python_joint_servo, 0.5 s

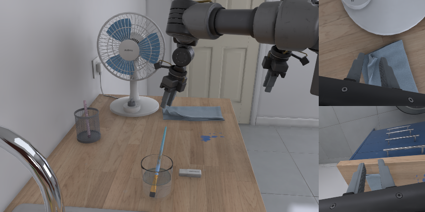R joints 113 -6 -116 131 -68 -8 -3, 385 -58 144, 26 -7 -96, -69 69 -24, 26. L joints 89 13 -110 67 -71 -11 161, 658 200 54, 24 17 -95, 27 -96 -11, 31. Torso joints 847. Camera -188 933 507, 71 -59 -38, -63 -77 0
right.servo_j([1.973, -0.110, -2.021, 2.283, -1.181, -0.141, -0.055])
right.gripper.move(0.026)
left.servo_j([1.549, 0.228, -1.922, 1.178, -1.240, -0.189, 2.802])
left.gripper.move(0.031)
torso.move(0.847)

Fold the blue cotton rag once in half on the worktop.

left.servo_j([1.658, 0.178, -1.883, 1.221, -1.348, -0.117, 2.878])
left.gripper.move(0.040)
